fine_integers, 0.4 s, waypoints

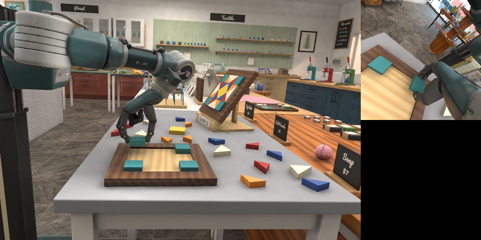R 412 -298 55, 0 0 -100, -100 -4 0, 37, tips 16 21 124, 23 72 125, 7 73 126, -10 42 56, -22 41 51. Base. Camera 472 -978 261, 8 97 -22, 100 -7 5
41240,-29791,5518,-22631,21779,44,3674,1555,2077,12425,2347,7243,12530,658,7259,12551,-977,4224,5590,-2212,4146,5073,0,0,0

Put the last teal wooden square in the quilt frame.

41258,-29671,3260,-22554,21895,-51,2175,1634,3116,12274,2270,6720,12426,642,6658,12406,-985,4240,5577,-2185,4147,5064,11,7,-1
